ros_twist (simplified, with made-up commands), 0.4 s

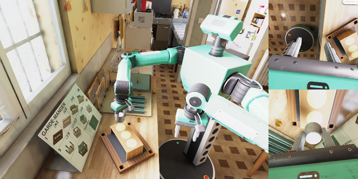R 643 -32 173, 3 -8 -100, 94 35 0, 45. L 484 304 298, 0 -1 -100, 77 -64 0, 63. Base. Camera 896 624 837, -37 -74 -56, -90 43 4

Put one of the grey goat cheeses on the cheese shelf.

right_twist: {linear: {x: 0.008, y: 0.028, z: 0.003}, angular: {x: -0.01, y: 0.01, z: 0.00}}
right_gripper: {position: 0.039}
left_twist: {linear: {x: 0.000, y: -0.001, z: 0.000}, angular: {x: 0.00, y: 0.00, z: 0.00}}
left_gripper: {position: 0.063}
cmd_vel: {linear: {x: 0.000, y: 0.000}, angular: {z: 0.000}}
